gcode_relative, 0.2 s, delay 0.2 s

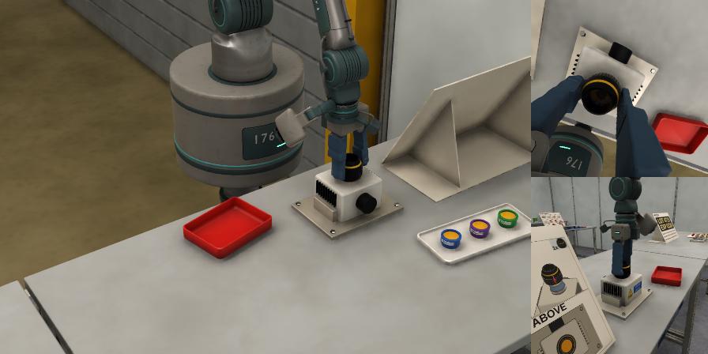R 488 -16 109, 0 0 -100, 22 -98 0, 55. Base. Camera 1738 -910 1082, -73 42 -54, 50 86 -1

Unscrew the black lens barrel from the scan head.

G91 G1 X3.6 Y1.3 Z0.1 A0.0 B0.0 C8.2 S45.4
